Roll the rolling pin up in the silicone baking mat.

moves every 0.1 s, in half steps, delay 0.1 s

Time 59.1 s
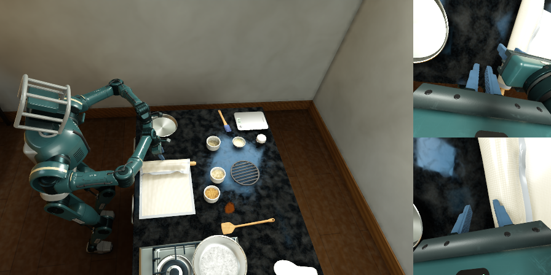C550 R465848499530595504514500401045e430787424 L444832517522595479513476404005e388793586

R509498440 L425528432470502503495
R509502432 L426528430470502503500
R509510432 L427528431469502505500
R511516432 L432530428469502505500
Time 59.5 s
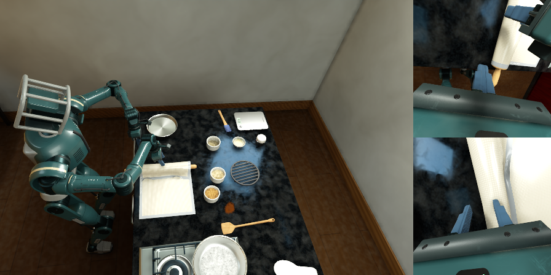C550 R466847488530595504514500401046e431786415 L430837504520590461512458410000e383798589

R511522432 L442534425470504503500
R511518432 L460540427480502502500
R510508436 L480544431
R509494432 L494546433
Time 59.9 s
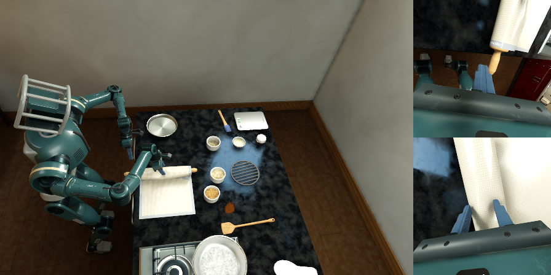C550 R468849472530595504514500401046e429787399 L419846487518582446512444418000e384809585

R508492429 L502544434e539532449
R510496430 L507534437e538522451
R510504434 L507524444
R507510452 L507512452
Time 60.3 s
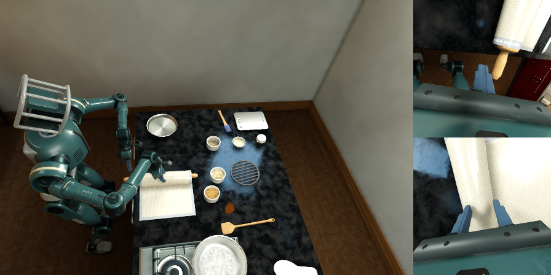C550 R470847459530595505514501401046e426786387 L420854473518582446512444418000e392815574

R504510474 L506504460
R503502490 L505500477
R501490498 L502500492498500499500
R499472516
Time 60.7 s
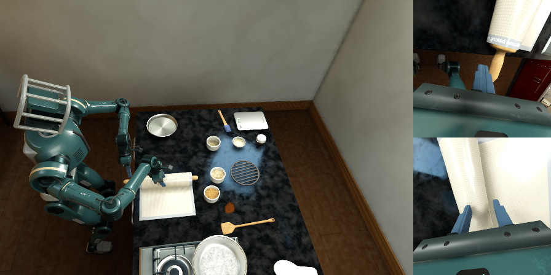C550 R471847455529596504514500401046e425786384 L421854468518582446512444418000e395817569

R495458536
R492468558
R489488574
R491498575
